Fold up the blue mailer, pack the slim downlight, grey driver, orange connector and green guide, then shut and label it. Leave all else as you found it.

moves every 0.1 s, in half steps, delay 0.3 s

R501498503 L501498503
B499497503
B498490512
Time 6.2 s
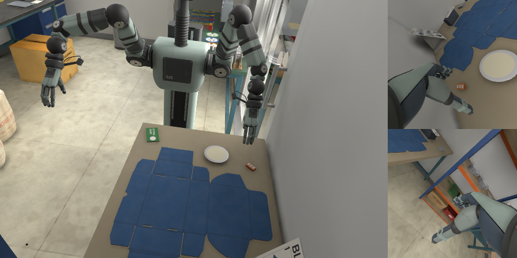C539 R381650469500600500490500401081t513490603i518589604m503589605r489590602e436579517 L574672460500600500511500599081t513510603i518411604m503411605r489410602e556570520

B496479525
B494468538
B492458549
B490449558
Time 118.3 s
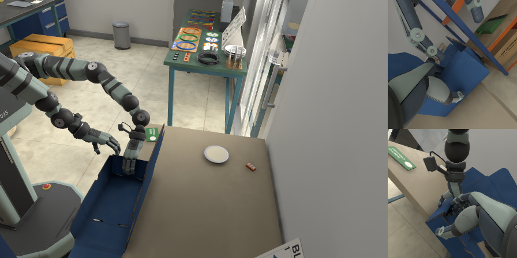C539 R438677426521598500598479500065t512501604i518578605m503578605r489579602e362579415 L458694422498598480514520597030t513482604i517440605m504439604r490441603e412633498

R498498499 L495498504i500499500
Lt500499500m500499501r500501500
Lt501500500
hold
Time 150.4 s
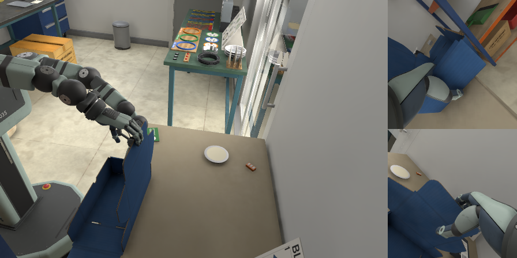C539 R467633396526596496595474485060t512503604i518576605m503576605r489576603e361578395 L459700420501600498515502599012t512477605i518451604m503453605r490453602e409634486

Lm500505498
Lt503478491i500512496m500505498
hold
hold
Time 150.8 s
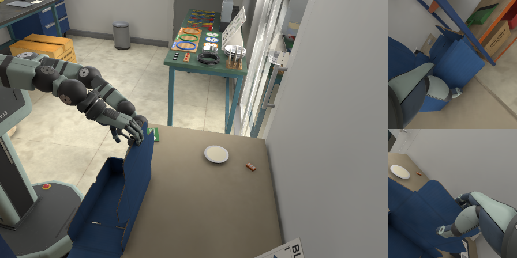C539 R467633396526596496595474485060t512503604i518576605m503576605r489576603e361578395 L459700421500600499514501599007t512472604i517451604m504454604r490454601e409633486

R508502493500498500500
R517500487
R520486486
R517468491
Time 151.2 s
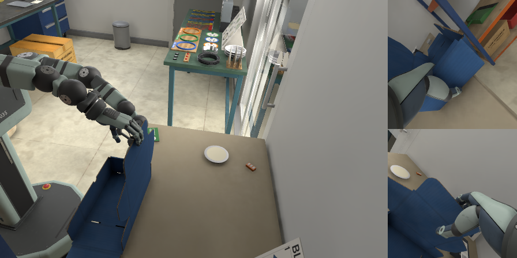C539 R467633396526596496595474485060t512503604i518576605m503576605r489576603e361578395 L459700421501600499514501599004t513471604i518455603m504454604r490454601e409633486

R501450498500498500500
R479448504
R441468510
R409498515
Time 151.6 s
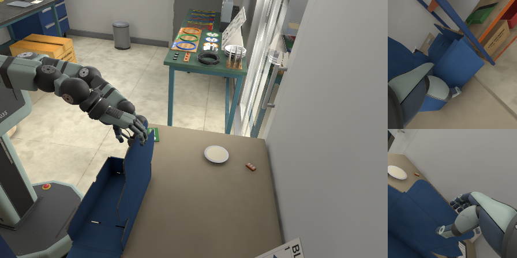C539 R470628393526596496595474486060t512503604i518576605m503576605r489576603e363580394 L459700421501600499514500599004t513471604i518455603m504454604r490454601e409633486

R401528520
R410552525
R425572531500500500500
R435584534499500497500
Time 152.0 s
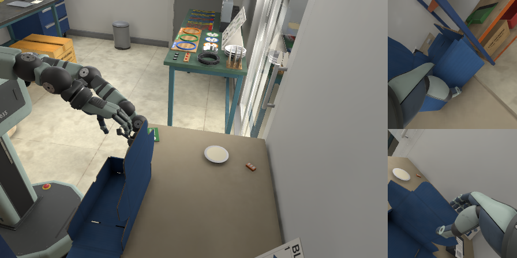C539 R454625396527596496595473487060t512503604i518576605m503576605r489576603e348571393 L459700421501600499514500599004t513471604i518455603m504454604r490454601e409633486

R439590534499500497500
R440590533499500497500
R440590533499500497500
R442592534499500497500
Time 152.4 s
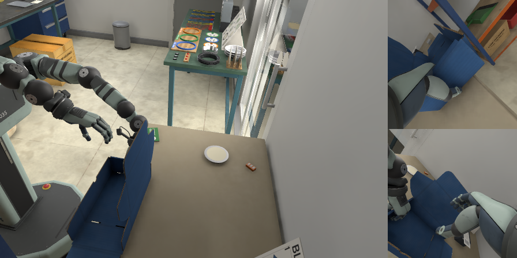C539 R441639401528596496595472487060t512503604i518576605m503576605r489576603e342568393 L459700421501600499514501599004t513471604i518455603m504454604r490454601e409633486

R450596536500500496500
R460600537498500495500
R476602539498502492500e585548573
R485602542497500489500e602570567
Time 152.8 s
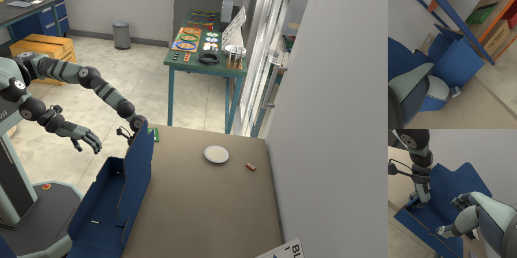C539 R428661409531595496594468487060t512503604i518576605m503576605r489576603e347570400 L459700421501600499514500599004t513471604i518455603m504454604r490454601e409633486

R494598543500500488500e608588550
R501586535499500490500e597596532
R510558522499500493500e568572506
R518530505e538542482
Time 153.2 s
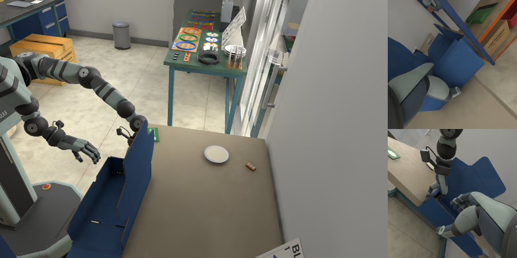C539 R424682417538592494591462487060t512503604i518576605m503576605r489576603e366583414 L459700421501600499514501599004t513471604i518455603m504454604r490454601e409633486

R518510496e520518470
R515504497e512510467
R517502498e510506466
R514502499e509506468
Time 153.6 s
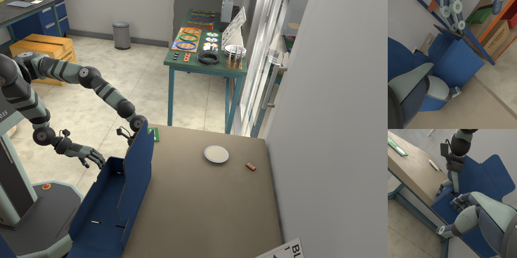C539 R427690419541591494590459487060t512503604i518576605m504575605r489576603e375593414 L459700421501600499514501599004t513471604i518455603m504454604r490454601e409633486

R512502500
Rm500506500
Rm500508500
Rm500510500
